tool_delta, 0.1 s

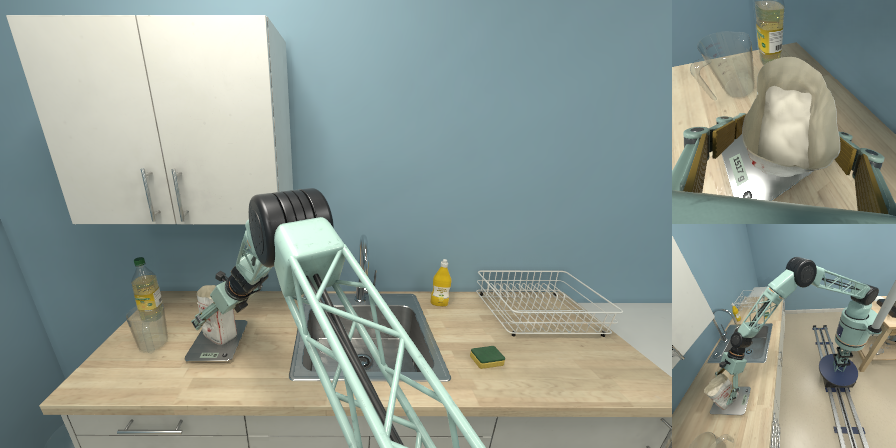R -451 706 944, -56 73 40, 58 0 82, 140. Base. Camera 819, 0 34 94, 100 0 0

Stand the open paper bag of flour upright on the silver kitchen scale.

R501500474500500500500 B500500500
